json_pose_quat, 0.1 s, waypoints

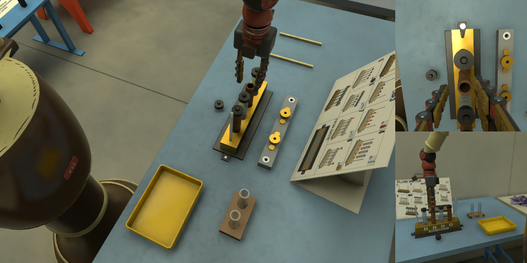R 582 379 992, -1 0 -100, 99 -17 -1, 42. Camera 648 -201 1668, -20 48 -86, 96 28 -7
{"arm": {"position": [0.582, 0.379, 0.992], "rotation": [0.004, -0.763, -0.646, 0.004], "gripper": 0.042}}

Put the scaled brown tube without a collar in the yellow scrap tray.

{"arm": {"position": [0.588, 0.378, 0.948], "rotation": [-0.002, -0.762, -0.647, -0.002], "gripper": 0.018}}
